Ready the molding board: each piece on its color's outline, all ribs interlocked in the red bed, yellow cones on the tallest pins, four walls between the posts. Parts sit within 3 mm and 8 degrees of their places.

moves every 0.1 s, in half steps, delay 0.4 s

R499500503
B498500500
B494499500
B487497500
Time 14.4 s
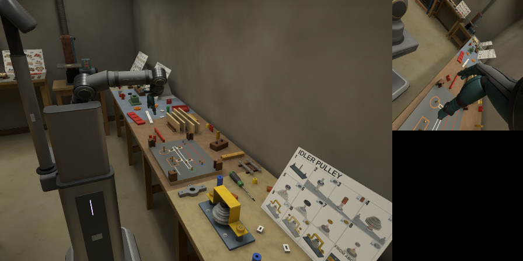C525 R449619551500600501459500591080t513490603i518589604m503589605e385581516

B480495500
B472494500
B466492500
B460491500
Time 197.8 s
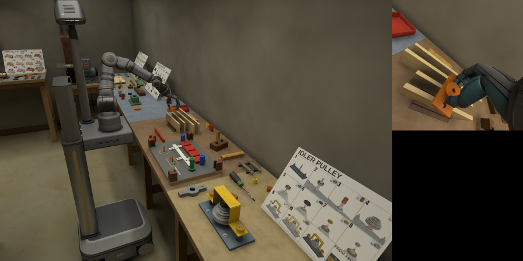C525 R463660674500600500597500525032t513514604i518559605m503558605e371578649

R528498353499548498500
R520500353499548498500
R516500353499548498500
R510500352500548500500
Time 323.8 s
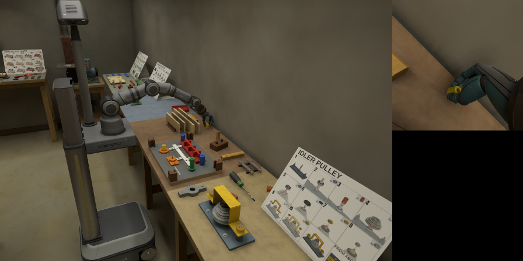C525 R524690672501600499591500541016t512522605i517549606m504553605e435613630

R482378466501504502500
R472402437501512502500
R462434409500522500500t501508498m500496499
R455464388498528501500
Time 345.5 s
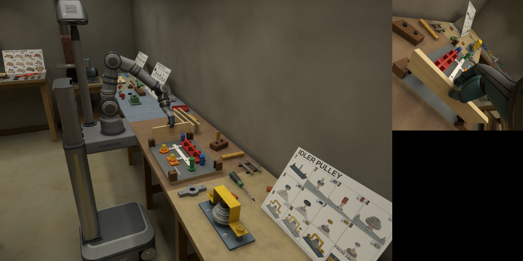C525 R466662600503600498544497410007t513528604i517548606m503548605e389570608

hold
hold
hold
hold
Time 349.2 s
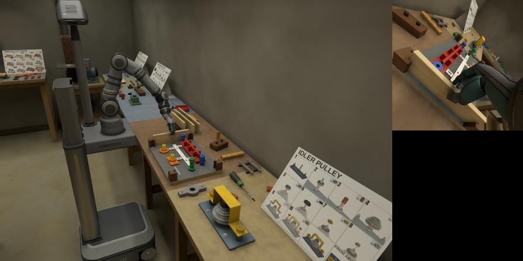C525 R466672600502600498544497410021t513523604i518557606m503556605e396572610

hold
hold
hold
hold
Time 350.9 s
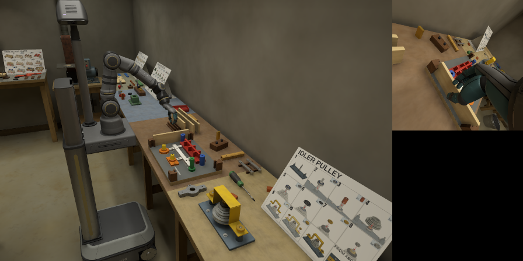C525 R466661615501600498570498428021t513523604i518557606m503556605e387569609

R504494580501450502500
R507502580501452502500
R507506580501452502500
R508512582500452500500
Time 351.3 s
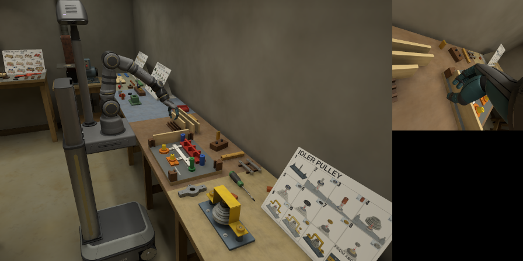C525 R467659627501600499586499449021t513523604i518557606m503556605e386569609

R507516580500452500500
R507520580502450499500
R505524579503450501500
R504524580503450501500
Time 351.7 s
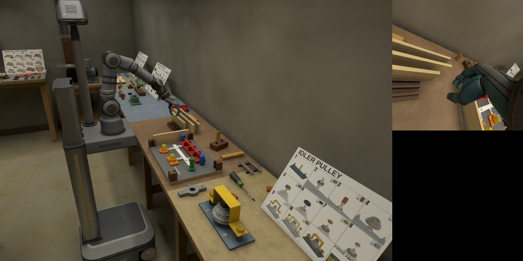C525 R468659641500600499597500476021t513523604i518557606m503556605e387569610

R504524580500452500500
R505524579500452500500
R506524576500454500500
R505520567502458499500
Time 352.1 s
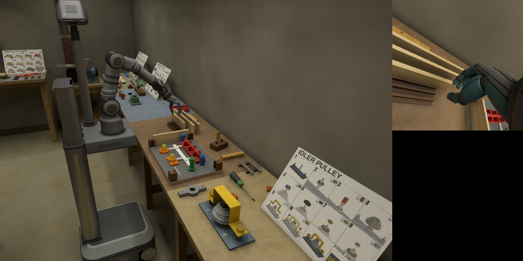C525 R468662654500600499600500503021t513523604i518557606m503556605e391570613

R505516557502466499500
R503512544502474499500
R503508529501480502500
R501506516501488502500
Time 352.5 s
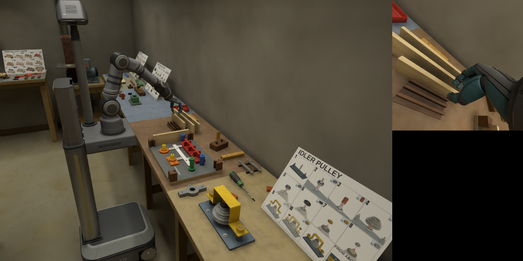C525 R469666666500600499596500528021t513523604i518557606m503556605e396572617

hold
hold
hold
hold
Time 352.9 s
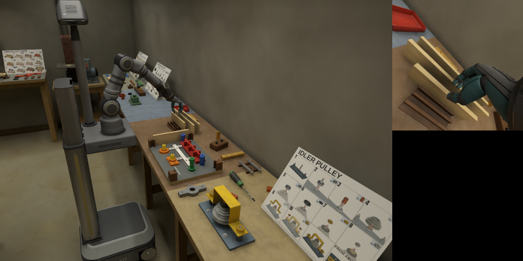C525 R470668674501600499590500544021t513523604i518557606m503556605e401574619

R503510501
R501520502
R501530502
R501532502
R500532500
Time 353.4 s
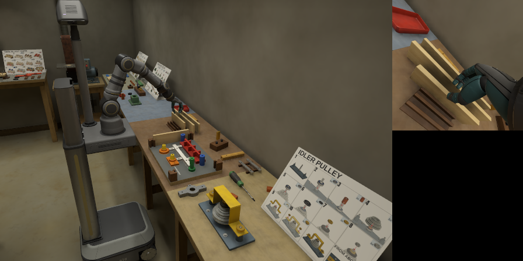C525 R470668675500600500589500546021t513523604i518557606m503556605e402575619

R500530500
R500528500
R502524499
R502516499
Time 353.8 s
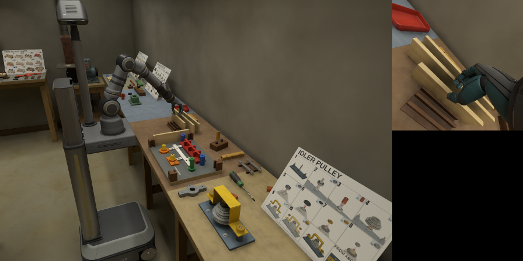C525 R470672676500600500589500546021t513523604i518557606m503556605e403576621

hold
hold
Rt500503500i500496500m500497500
Rt500506500i500494500m500495500
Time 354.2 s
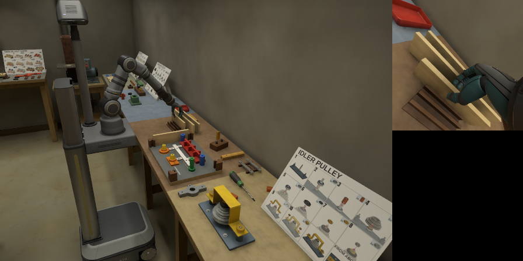C525 R470677676500600500589500546021t513523604i518557606m503556605e404577624

Ri500493500m500495500
Rt500505500i500493500m500495500
Rt500505500i500493500m500495500
Rt499500500i500498499m500495500
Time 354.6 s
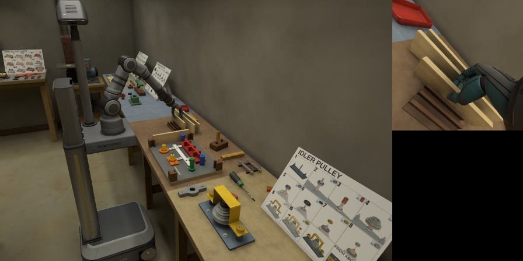C525 R470678676500600500589500546021t513523605i518556606m503556605e404578625

hold
Rt500509497i500493497m500498498
Rt501517495i499489497m500497498
Rt502521492i499487495m500496497
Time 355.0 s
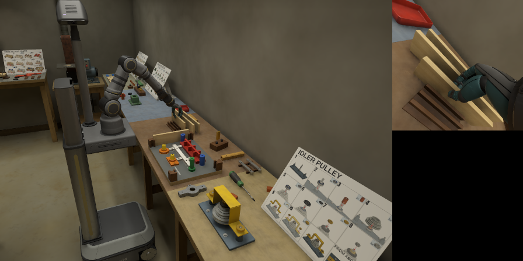C525 R470678676500600500589500546010t513527605i518549606m503550606e404578625

Ri499487495
Ri499486495m501494498
Rm501494497
Rt502518493
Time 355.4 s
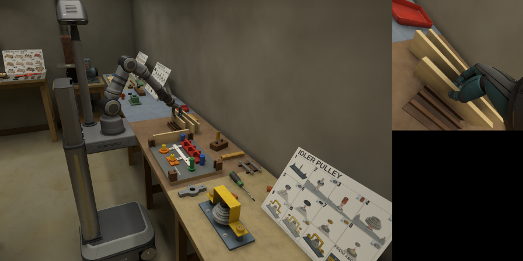C525 R470678676500600500589500546008t513528605i518548605m503548605e404578625

R501490497
R501478497
R501466497
R499460498
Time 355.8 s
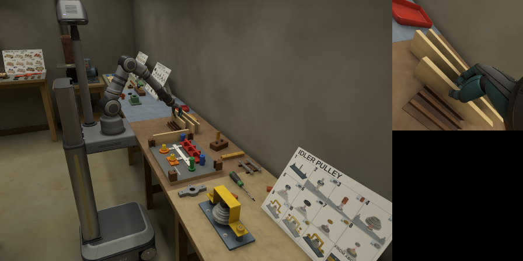C525 R470678676500600500589500546007t513529604i517548606m504548605e404578625

R500456500
R500454500
R500452500
R501448497
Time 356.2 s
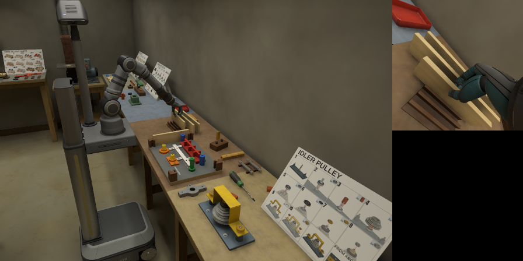C525 R470675676500600500589500546007t513528604i517547606m504548605e404577623

R499436496
R500426493
R500416486
R502416474500504500500
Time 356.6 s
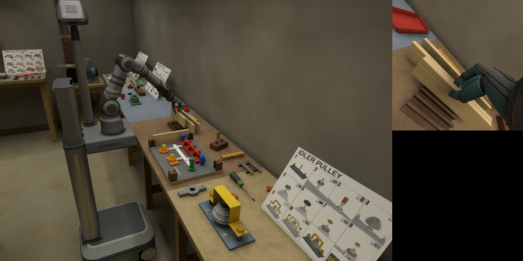C525 R470668676500600500589500546007t513529604i517547606m504548605e402575619

R508428448500514500500
R516446421500524500500
R523464395498534501500
R527478377498538501500
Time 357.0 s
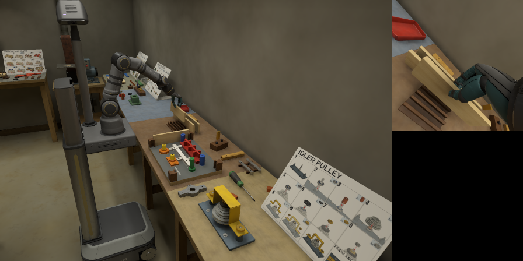C525 R470657674500600500589500546007t513529604i517547606m504548605e398573615

R529484369498542501500
R529486366500542500500
R530486363500542500500
R530488363500542500500
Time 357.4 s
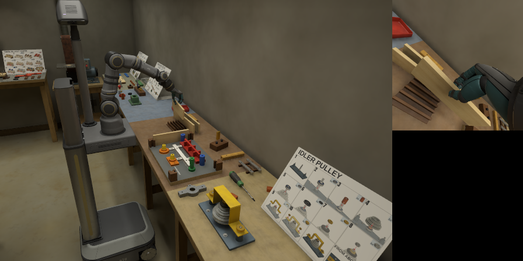C525 R472648663500600500594500535007t513529604i517547606m504548605e390570611

R533488364498542501500
R532490366498542501500
R534490365498542501500
R533490364499542498500
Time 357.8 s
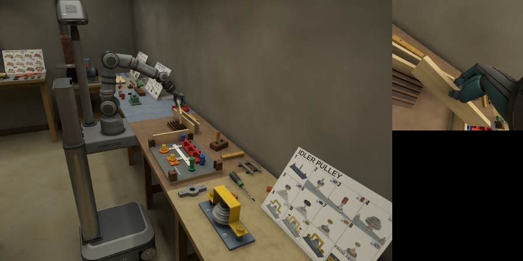C525 R476646642500600500599500513007t513529604i517547606m504548605e385569608

R530488363499542498500
R527488363499540498500t503519493i500486494m500495498
R528490364498540501500
R531494368498538501500
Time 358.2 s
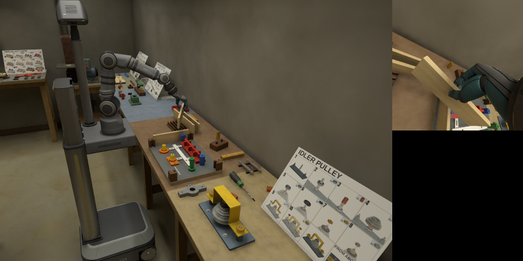C525 R480645624500600500600500493007t513529604i517547606m504548605e384569607

R532498374498538501500
R535502377499536498500
R535502377499536498500
R536504379499534498500
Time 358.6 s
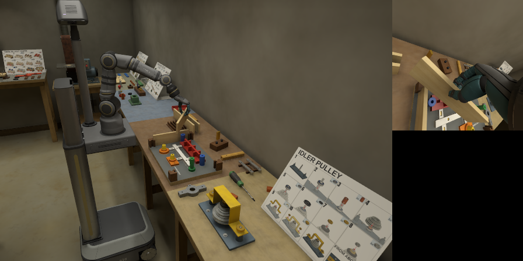C525 R485643600500600500595500469007t513528604i519547606m504549605e386569605

R533506378500534500500
R534506380500534500500t504519493i498488495m500494497e556522469
R534506380500534500500
R534506380499536498500
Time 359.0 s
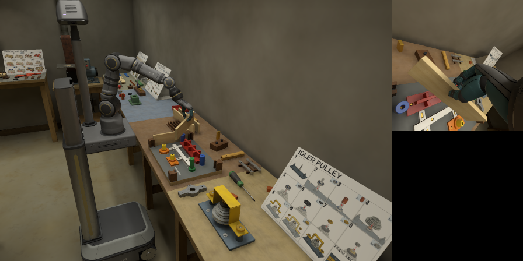C525 R490643584500600500588500453007t513528605i519547606m504549606e393570603

R534506380497534499500
R535504381497534499500
R534504380497534499500
R534504380499534498500
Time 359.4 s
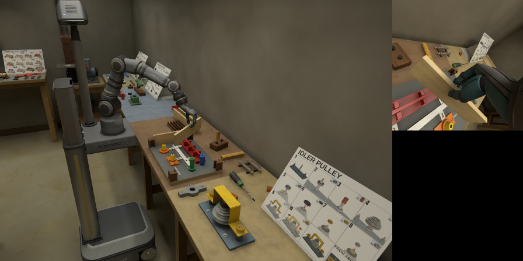C525 R495644565499600500578501437007t513528605i519547606m504549605e402574599

R532506381499534498500
R530506385499534498500
R528512399500532500500
R523518417500528500500
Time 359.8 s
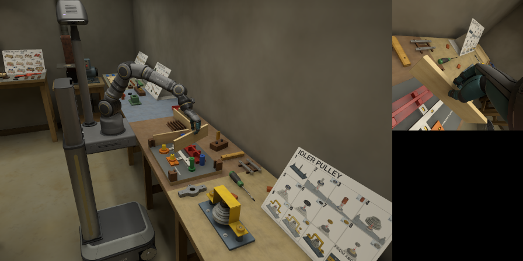C525 R501645544499600500563500423007t513528605i519547606m504549605e412580593

R520526440
R513534459499510498500
R509540477
R504546488
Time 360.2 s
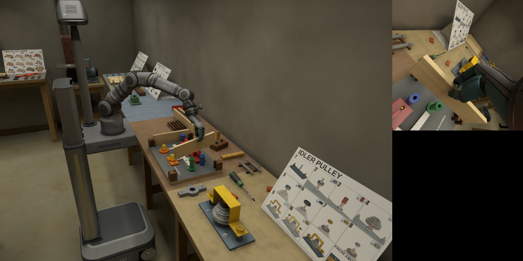C525 R506646528499600500550500413007t513528605i519547606m504549605e422590586

R502544496
R500540500
R501526502
hold
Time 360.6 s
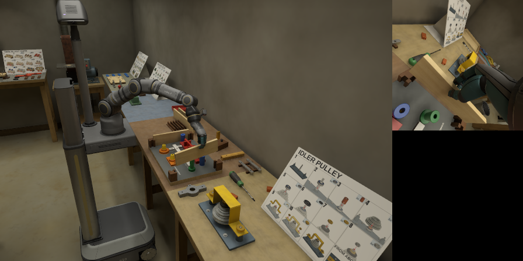C525 R508652520500600500543500410007t514528605i519547606m504549605e427598581

hold
Rt504519493i498487494
hold
hold
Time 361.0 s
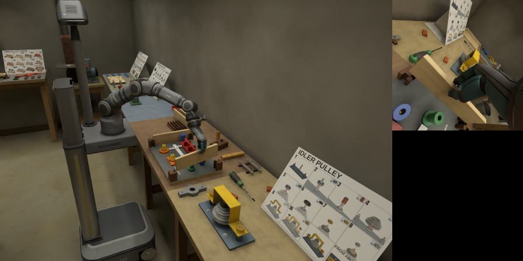C525 R508658519500600500543500410007t514528605i519547606m504549605e428600581

hold
hold
R499498503
hold
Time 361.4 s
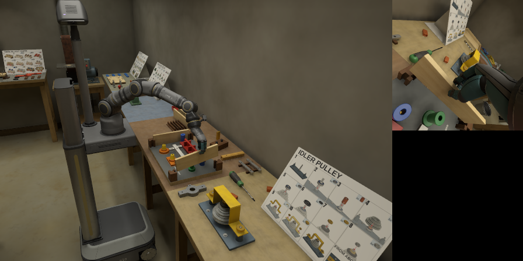C525 R509658519500600500543500410007t514528605i519547606m504548605e428600581

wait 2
R498498501497502502500t504522491i497485493m500493497
R500500500496502505500t504526489i497482492m500492496
R500500500493502507500t504526488
R503502501491502508500m500495497
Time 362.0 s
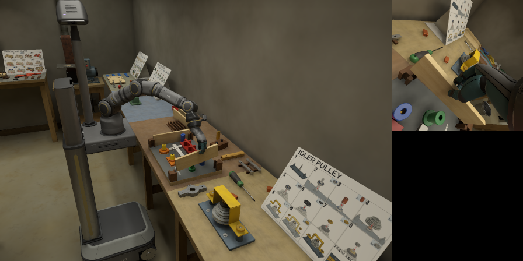C525 R508658520500600500543500410007t514528605i519547606m504548605e428600581

R501502502491502508500t501526488i498480491
R502502503492502510500
R501502502492502510500
R501504502491502511500t500525488
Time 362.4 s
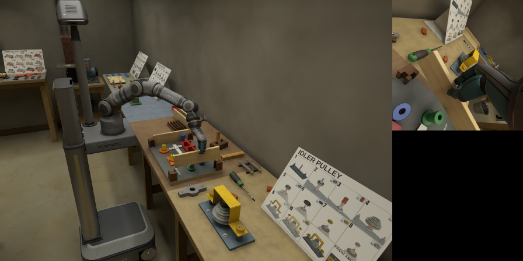C525 R508658519498600498542499409005t517529605i519548606m503546604e429600582

R501504502491502508500
R501502502493502507500
hold
hold
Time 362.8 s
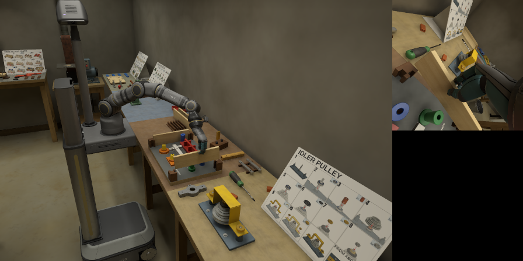C525 R508659519492599493541497409006t517529605i519548606m503547605e431602583

R500498500498500501500
hold
hold
hold
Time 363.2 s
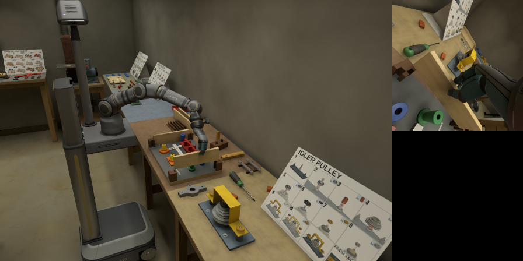C525 R508660519489599490540495409006t516529604i519548606m503548605e432604584

R499500503498498501500t500525489i497480490m501493497
R499500503498494504500
R499502503496492505500
R499502503496490505500
R499502503493490505500
R499500503493488505500
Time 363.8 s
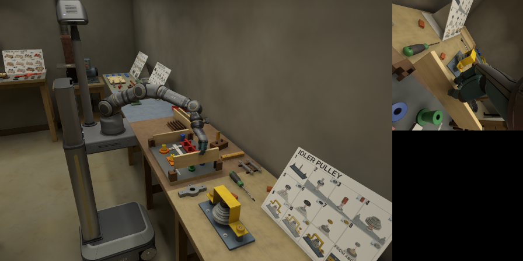C525 R508660519488599489541495409006t515529604i518548606m503548605e433605584

R501500502493488505500
R501500502496490505500
hold
hold
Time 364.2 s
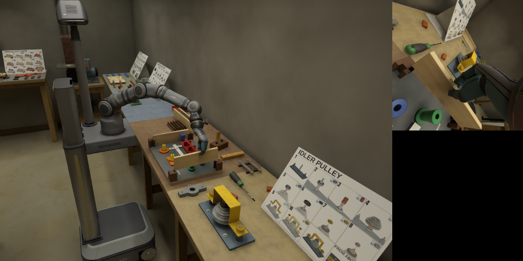C525 R508660520486598486545494411006t514529604i518547606m504548605e432604584

hold
hold
R500502500500502500500
R500504500
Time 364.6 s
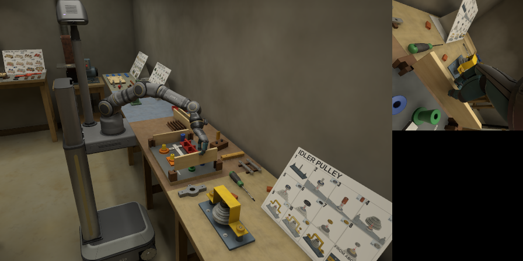C525 R508660520485597483550493414006t514529604i518547606m504548605e432603585

R501508502499504503500t500525489i499481491
R503508501499504503500
hold
hold
R500500500500502500500
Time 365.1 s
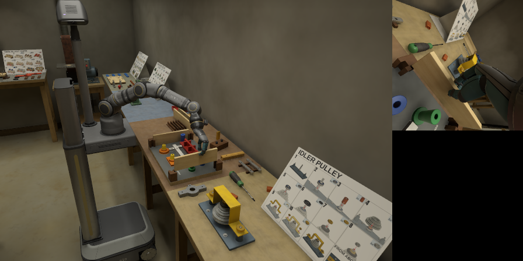C525 R508661520485597483550493413006t514529604i518547606m504548605e432603585

hold
hold
hold
R501500502
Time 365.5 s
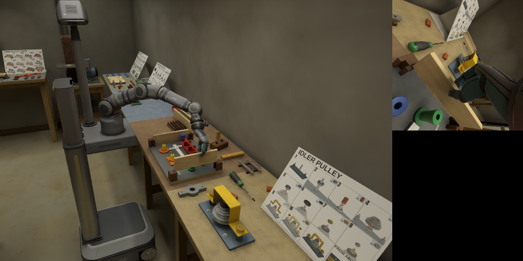C525 R509662520483597484548494413006t513529604i516547606m504548605e433605585

R502500503
R503502505499502503500
R503502505
R502502503
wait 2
